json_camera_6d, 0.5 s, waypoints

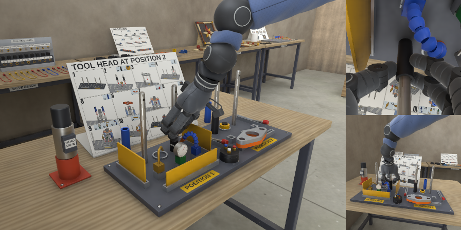R 10 47 793, -39 70 60, -62 28 -73, 15, tips 0 -19 176, 15 18 177, -15 19 178. Base. Camera 1213, 0 -93 -36
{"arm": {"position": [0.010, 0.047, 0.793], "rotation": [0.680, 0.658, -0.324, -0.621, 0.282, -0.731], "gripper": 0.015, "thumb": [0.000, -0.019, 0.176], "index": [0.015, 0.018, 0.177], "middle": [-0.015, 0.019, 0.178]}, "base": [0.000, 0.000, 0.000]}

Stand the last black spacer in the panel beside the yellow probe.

{"arm": {"position": [0.010, -0.029, 0.764], "rotation": [0.680, 0.658, -0.324, -0.621, 0.282, -0.731], "gripper": 0.001, "thumb": [0.000, -0.012, 0.174], "index": [0.015, 0.013, 0.176], "middle": [-0.015, 0.012, 0.175]}, "base": [0.000, 0.000, 0.001]}
